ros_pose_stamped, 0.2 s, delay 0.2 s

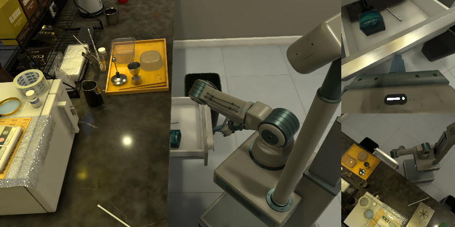R 449 -145 533, 70 26 -67, 34 -94 0, 0. Camera -188 704 1830, 52 -43 -74, -69 -72 -6
pose: {position: {x: 0.4492, y: -0.1452, z: 0.5335}, orientation: {x: -0.899, y: -0.160, z: -0.403, w: 0.070}}
gripper: {position: 0.0000}

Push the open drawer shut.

pose: {position: {x: 0.5251, y: -0.0722, z: 0.5328}, orientation: {x: -0.889, y: -0.192, z: -0.406, w: 0.087}}
